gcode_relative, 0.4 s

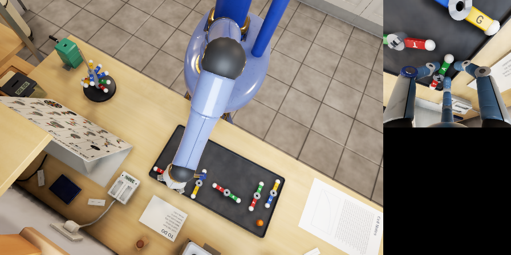R 521 -33 29, -3 -14 -99, 97 -23 0, 33, tips 0 -25 147, 21 12 146, -21 12 147. Base. Camera 677 28 961, -38 -5 -92, -28 96 6

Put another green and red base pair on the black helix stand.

G91 G1 X0.7 Y0.3 Z-6.6 A-4.7 B1.5 C0.0 S29.2
M100 (thumb) 0.0 3.1 0.0
M100 (index) -1.7 -1.4 -0.4
M100 (middle) 2.7 -1.7 0.1
